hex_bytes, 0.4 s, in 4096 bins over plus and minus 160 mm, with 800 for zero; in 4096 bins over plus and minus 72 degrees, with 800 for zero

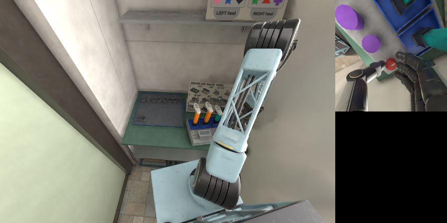R 536 835 504, 2 100 2, 55 -3 84, 28, tips 0 -26 176, 30 20 177, 0 25 179, -30 20 177. Base. Camera 951, 0 77 64, 100 0 0

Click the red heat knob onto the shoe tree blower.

8238067ED86A7D683AEAE800800800800800800800800800800800800800800800
